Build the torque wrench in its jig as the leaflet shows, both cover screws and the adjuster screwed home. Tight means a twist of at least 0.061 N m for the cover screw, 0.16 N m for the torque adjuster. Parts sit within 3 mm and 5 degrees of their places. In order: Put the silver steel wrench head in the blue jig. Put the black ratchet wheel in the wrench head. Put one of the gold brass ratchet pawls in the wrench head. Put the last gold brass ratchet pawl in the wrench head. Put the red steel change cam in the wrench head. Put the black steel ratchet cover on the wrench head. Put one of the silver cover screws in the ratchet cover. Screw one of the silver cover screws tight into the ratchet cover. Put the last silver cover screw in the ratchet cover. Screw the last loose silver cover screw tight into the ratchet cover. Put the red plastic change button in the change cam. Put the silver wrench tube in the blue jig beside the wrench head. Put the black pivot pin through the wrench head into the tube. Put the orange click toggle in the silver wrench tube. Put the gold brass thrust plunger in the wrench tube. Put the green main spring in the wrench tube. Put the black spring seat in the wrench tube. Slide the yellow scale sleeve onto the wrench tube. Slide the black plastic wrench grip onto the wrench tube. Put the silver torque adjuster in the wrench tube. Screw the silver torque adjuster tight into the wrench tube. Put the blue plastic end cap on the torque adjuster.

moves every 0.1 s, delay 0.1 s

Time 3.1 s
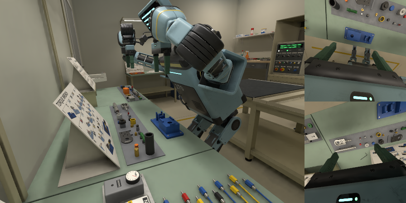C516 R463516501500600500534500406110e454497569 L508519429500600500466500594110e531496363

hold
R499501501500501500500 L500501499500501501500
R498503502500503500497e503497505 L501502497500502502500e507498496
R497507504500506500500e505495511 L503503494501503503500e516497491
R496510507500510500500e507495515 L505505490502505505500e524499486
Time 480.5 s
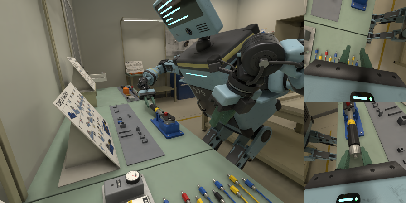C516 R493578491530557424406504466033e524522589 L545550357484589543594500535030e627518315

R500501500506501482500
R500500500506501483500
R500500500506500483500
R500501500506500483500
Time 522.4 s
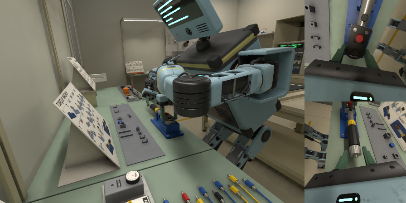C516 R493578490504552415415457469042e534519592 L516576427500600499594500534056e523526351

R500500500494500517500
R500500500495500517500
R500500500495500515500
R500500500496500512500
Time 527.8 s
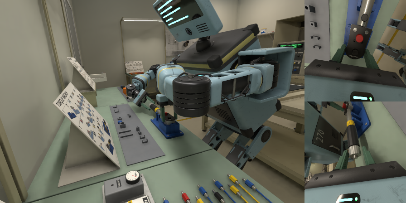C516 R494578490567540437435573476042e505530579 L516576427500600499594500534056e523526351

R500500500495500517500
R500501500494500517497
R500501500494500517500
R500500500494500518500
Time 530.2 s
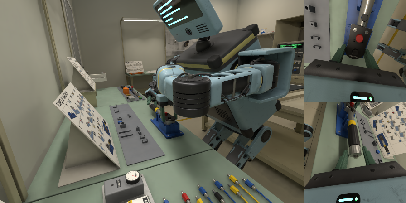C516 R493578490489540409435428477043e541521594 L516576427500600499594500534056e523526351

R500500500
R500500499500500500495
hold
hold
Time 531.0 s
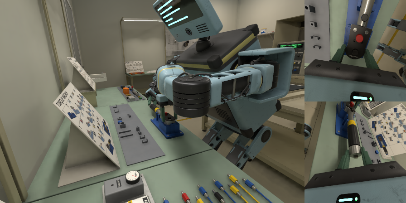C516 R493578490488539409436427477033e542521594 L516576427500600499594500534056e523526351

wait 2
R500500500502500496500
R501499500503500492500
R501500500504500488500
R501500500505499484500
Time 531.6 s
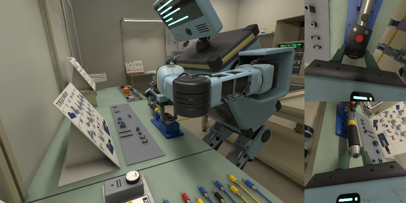C516 R493578490490542410432431475033e540519593 L516576427500600499594500534056e523526351

R500500500505499483500
R500500500505500483500
R501500500506500482500
R500500501506500482500
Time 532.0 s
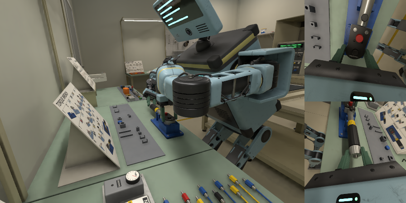C516 R493578490502551414417453470033e534517592 L516576427500600499594500534056e523526351

R500500501505500483500
R500500501505500483500
R500500500506500483500
R500500500506501483500
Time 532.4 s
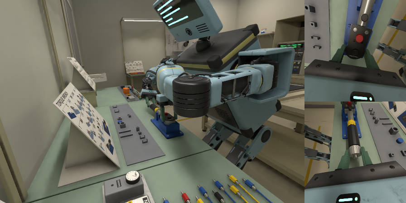C516 R493579490517556419408479466033e528518590 L516576427500600499594501534056e523526351

R501500500505501483500
R501500500505501482500
R500499500506500482500
R500499500506500483500
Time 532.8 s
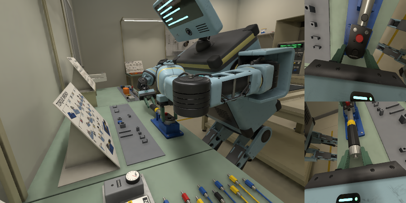C516 R494579490532557425406508466033e522522588 L516576427500600499594500534056e523526351

R501500500505501483500
R501500500505501483500
R500499500506501483500
R500499499506501483500
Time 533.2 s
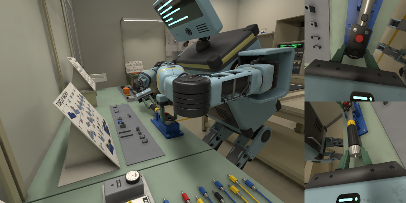C516 R494579490547554430412535468033e515526585 L516576427500600499594500534056e523526351

R500500499505501483500e485505492
R500500500505501483500
R500499500506500483500
R500500500506500483500
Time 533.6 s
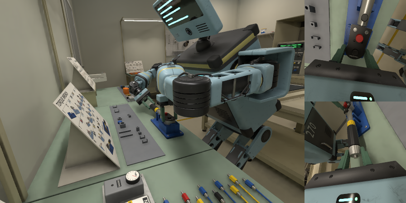C516 R494578490560546435425559472033e509529581 L516576427500600499594500534056e523526351

R500500500505501487500
R500500500503501491500
R500500500502501495500
hold
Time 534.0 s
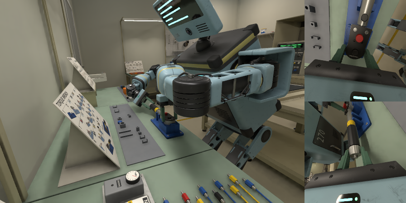C516 R494578490569537438439576477033e505532578 L516576427500600499594500534056e523526351

hold
R500500500501500500514
R500500500501500500510
hold
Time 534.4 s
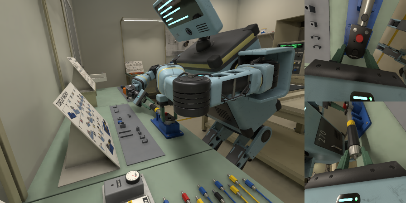C516 R494578490570537438440577478042e504532578 L516576427500600499594500534056e523526351

hold
R500500500500500501500
R500501500499500504500
R499500500497500507500
R499500500496500511500
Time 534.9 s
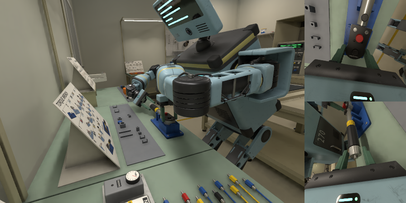C516 R494578490569538438438575477042e505531578 L516576427500600499594500534056e523526351

R500500500496500514500
R501500500495500515500
R500500500495500515500
R499500500495501515500
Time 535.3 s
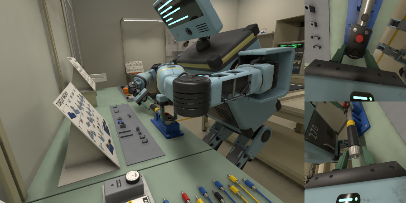C516 R494578490560546435425560472042e509529581 L516576427500600499594500534056e523526351

R499500500495500515500
R500500500495500515500
R500500500495500515500
R500500501495500515500
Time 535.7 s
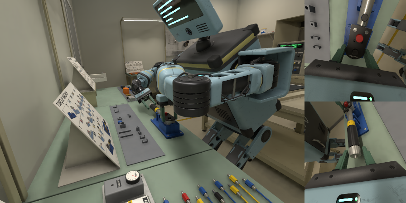C516 R494578490549553430413538468042e514526585 L516576427500600499594500534056e523526351

R499500501495500516500
R499500500495500516500
R500500500496500515500
R501500500497500511500
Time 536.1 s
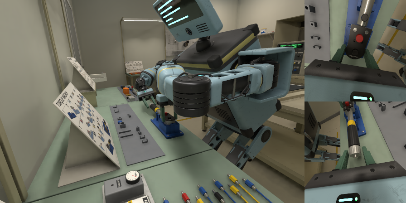C516 R493578490536557426407514466042e520522588 L516576427500600499594501534056e523526351

R500499500497500508500
hold
hold
R500500500500500500500
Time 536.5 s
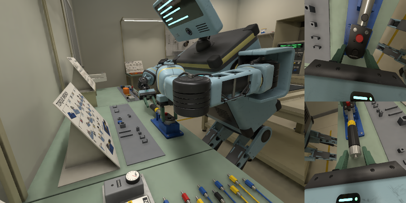C516 R493578490528557423406500465042e524520589 L516576427500600499594500534056e523526351

R500500500500500500496
hold
hold
hold
R500500500500500500462
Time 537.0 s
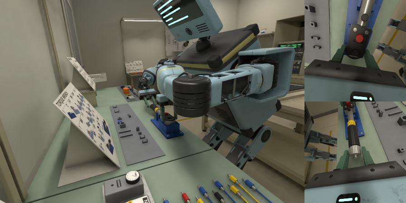C516 R493578490528557423406500465038e524520589 L516576427500600499594500534056e523526351

hold
hold
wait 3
R500501500501500498500
R501501500502500494500
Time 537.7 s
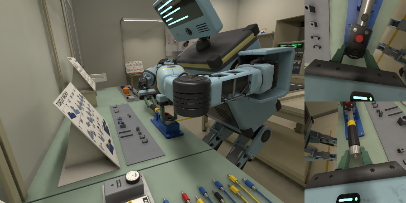C516 R493578490528557423406500465033e524520589 L516576427500600499594500534056e523526351

R501501500503500491500
R501501499503500490500
R501501499503500490500
R501500499504500490500
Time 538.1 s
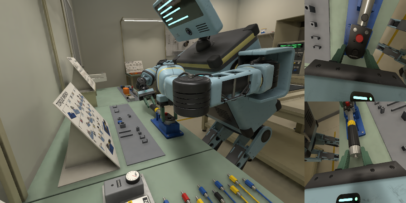C516 R494578490535557425407512466033e521522588 L516576427500600499594500534056e523526351

R501500499503500492500
R501501499502500495500
R501501499501500497500
hold
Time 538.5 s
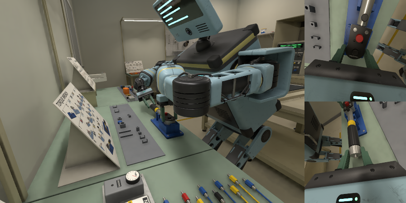C516 R494578490542556428409525467033e518524587 L516576427500600499594500534056e523526351

hold
R501500499501500497500
R501500499503500493500
R501500499504500489500
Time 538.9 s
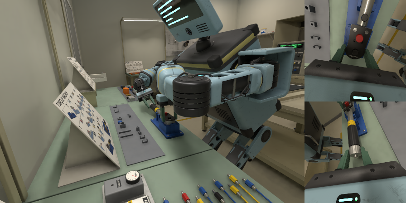C516 R494578490543555428410528467033e517524586 L516576427500600499594500534056e523526351

R500500499504500486500
R500500499505500485500
R501500499505501485500
R501500499505501485500
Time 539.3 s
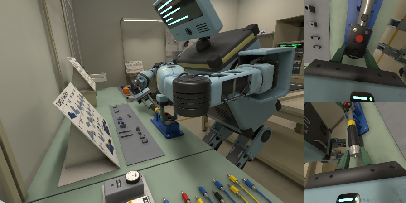C516 R494578490554551433417547469033e512527584 L516576427500600499594500534056e523526351

R500500499505501485500e487504493
R500500499505501485500
R500500499505500486500
R501500499504501488500
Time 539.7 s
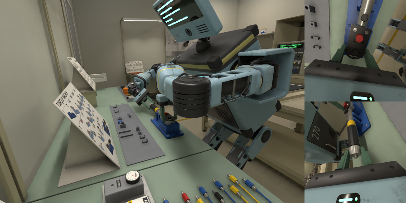C516 R494578490564542436430567474033e507530580 L516576427500600499594500534056e523526351

R501500500503501492500
R501500500502500496500
hold
hold
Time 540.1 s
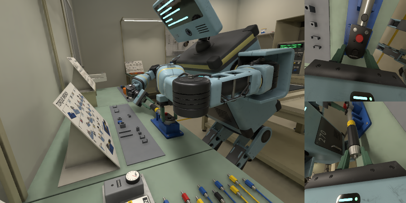C516 R494578490569537438439576477033e505531578 L516576427500600499594500534056e523526351

R500500500501500500514
R500500500501500500509
hold
hold
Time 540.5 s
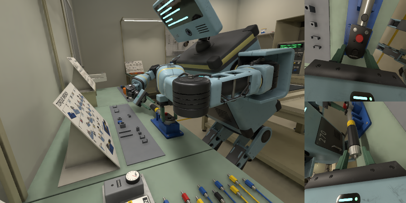C516 R494578490569537438440577478046e504531578 L516576427500600499594500534056e523526351

R500500500499500502500
R500500500498500505500
R500501500497501510500
R500500500495500514500
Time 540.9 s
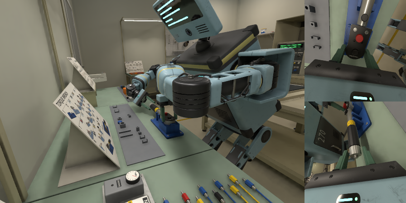C516 R494578490568539438437574477042e505531579 L516576427500600499594500534056e523526351

R500500500495500517500
R499500499495500518500
R499501500494500517500
R499500500494500517500
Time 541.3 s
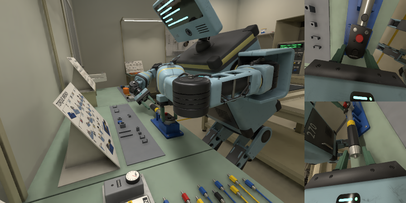C516 R494578490557548434421554471042e510528582 L516576427500600499594500534056e523526351

R499500500495500517500
R500500501495500517500
R500500501494500517500
R500500500494500517500
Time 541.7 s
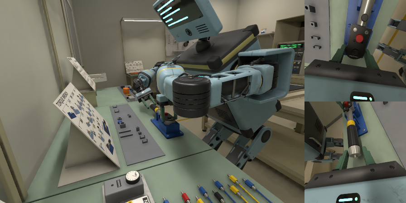C516 R494578490544555429410529467042e517525586 L516576427500600499594500534056e523526351

R500500500495500517500
R500500500495500517500
R500500500494500517500
R499500500494501518500
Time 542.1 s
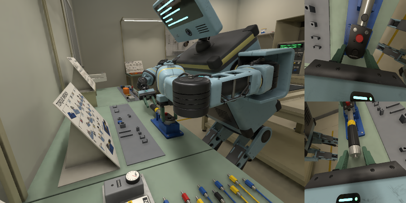C516 R494578490529558424406502465042e524521589 L516576427500600499594500534056e523526351

R499500500494501518500
R500500499495500517500
R500499499495500517500
R499499500494500517500
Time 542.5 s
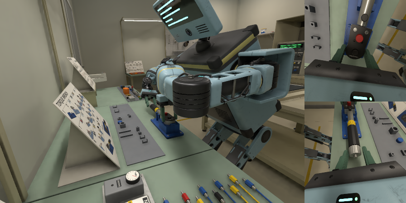C516 R493578490513555418409473467042e530518591 L516576427500600499594500534056e523526351

R499500501494500517500
R500500501495500517500
R500499500495500517500
R499499500494500517500
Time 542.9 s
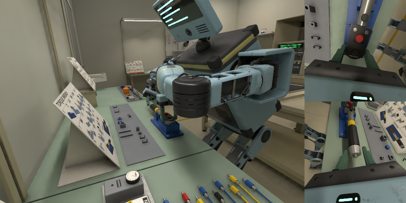C516 R493578490500549413420448471042e536517592 L516576427500600499594500534056e523526351

R500500500495500516500
R500500500497500512500
R500500500498500508500
R500500500
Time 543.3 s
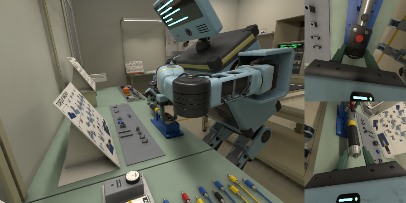C516 R493578490489541409434429476042e541519593 L516576427500600499594501534056e523526351

hold
hold
R500500500500499500496
hold
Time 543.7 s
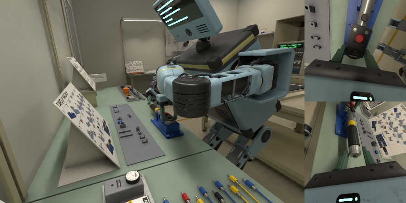C516 R493578490488539409436427477042e542520594 L516576427500600499594500534056e523526351

hold
hold
R500500500500501500462
hold
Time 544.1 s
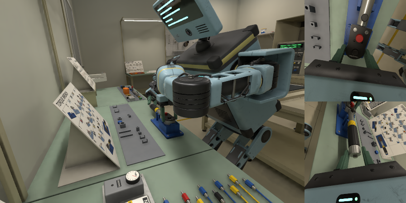C516 R493578490489539409436427476034e542520594 L516576427500600499594500534056e523526351

hold
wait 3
R500500500501500496500
R500500500502500492500
R501500500504500487500
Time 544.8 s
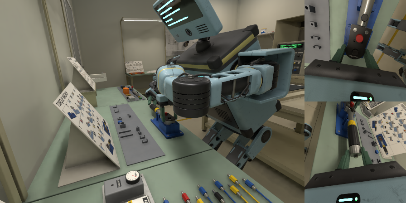C516 R493578490489540409434428476033e541520593 L516576427500600499594500534056e523526351

R501500500505500484500
R501500500505500483500
R501500499505500483500
R501500500505500482500
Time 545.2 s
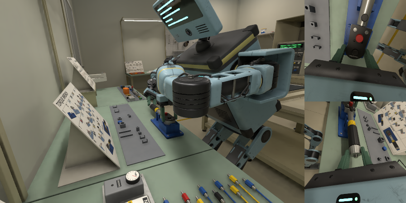C516 R493578490499549413420447471033e536516592 L516576427500600499594500534056e523526351

R501500500506500482500
R500500500506500483500
R500500500505500483500
R501500500505500482500
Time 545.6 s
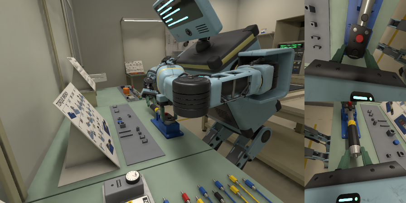C516 R493578490513556418410472467033e530517591 L516576427500600499594501534056e523526351

R501499500505500482500
R500499500505500483500
R500499500505500483500
R500500500505500483500
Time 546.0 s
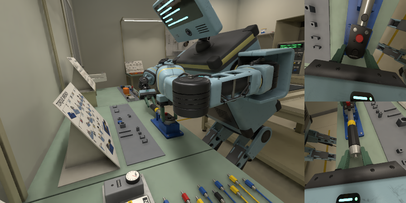C516 R494578490528558423406500466033e524520589 L516576427500600499594500534056e523526351

R500500500505500483500
R500500500506501483500
R501500500506501483500
R501500500506501482500e485506493
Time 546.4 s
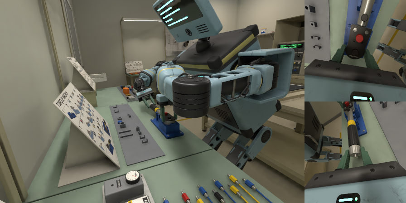C516 R494578491543555429410528467033e517525586 L516576427500600499594501534056e523526351

R501500500506500482500
R501500499505500483500
R501500500505501483500
R501499499506500483500
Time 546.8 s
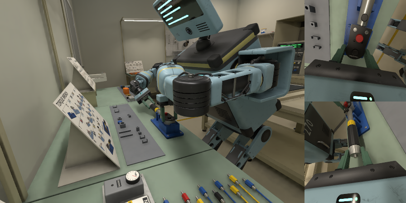C516 R494578491557548434421554471033e511528583 L516576427500600499594500534056e524525351

R500499499506500484500
R500500499505500487500
R500500499503501490500
R501500499502501495500
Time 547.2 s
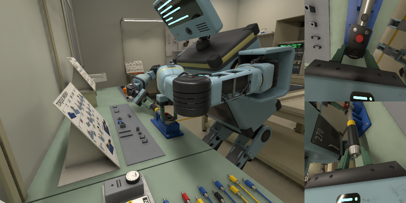C516 R494578491568539438436573476033e506532579 L516576427500600499594500534056e524525351

hold
hold
R500500500500500500514
R500500500500500500509
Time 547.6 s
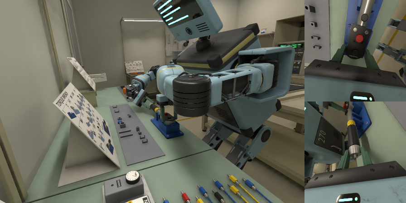C516 R494578491570536438440577478033e505533578 L516576427500600499594501534056e524525351

hold
hold
R500500500500501501500
R500500500499500504500
